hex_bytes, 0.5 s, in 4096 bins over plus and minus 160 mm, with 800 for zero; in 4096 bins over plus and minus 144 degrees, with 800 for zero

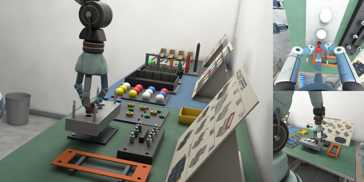R -110 283 933, -1 100 0, 83 1 -56, 12, tips 0 -12 146, 12 7 146, -13 7 146. Base. Camera 401, 3 24 97, 99 -10 0

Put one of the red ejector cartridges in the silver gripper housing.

7F980A834800800800FFF8007F2805800800800800800800800800800
